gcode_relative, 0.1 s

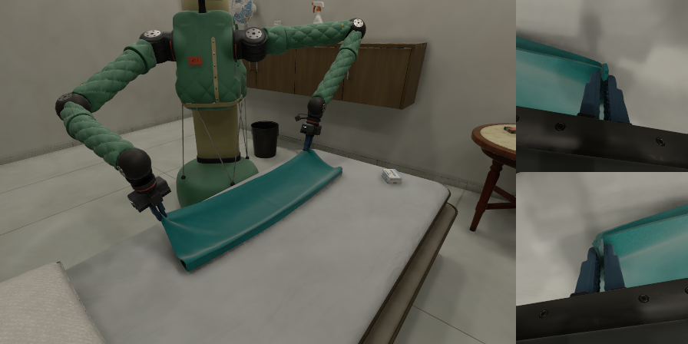R 861 -90 90, -19 14 -97, -66 72 23, 7. L 315 492 89, 13 -20 -97, -64 73 -24, 7. Camera 1639 200 614, -90 3 -44, 4 100 -2

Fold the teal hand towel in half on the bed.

T1 G91 G1 X-4.4 Y-3.8 Z-6.4 A0.1 B-0.1 C0.0 S5.7
T2 G91 G1 X-4.3 Y-4.7 Z-6.5 A0.3 B-0.4 C0.0 S4.8
